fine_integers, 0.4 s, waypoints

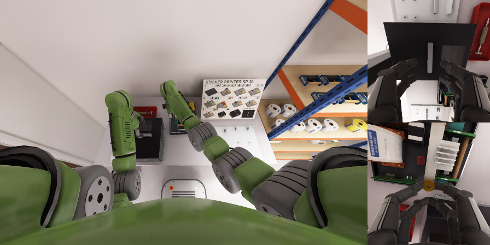R 566 79 113, 1 0 -100, -97 -24 0, 19, tips 18 -17 146, 18 18 146, -18 6 145, -18 -6 145. L 409 253 202, 0 0 -100, 100 0 0, 46, tips 18 31 147, 18 -31 147, -18 -31 146, -18 31 147. Base. Head 0 60. Camera 101 2 827, 50 0 -87, 0 -100 0
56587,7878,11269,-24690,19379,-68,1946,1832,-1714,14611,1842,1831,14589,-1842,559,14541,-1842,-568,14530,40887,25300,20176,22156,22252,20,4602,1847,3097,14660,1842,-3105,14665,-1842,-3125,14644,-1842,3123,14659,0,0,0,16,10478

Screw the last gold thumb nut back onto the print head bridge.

57010,7894,11263,-22221,22244,-47,460,1842,-832,14247,1842,528,14135,-1842,-630,13974,-1842,623,13964,40871,25314,20185,22158,22254,31,4635,1848,3029,14650,1842,-3060,14602,-1842,-3159,14636,-1842,3156,14651,-9,10,1,11,10476
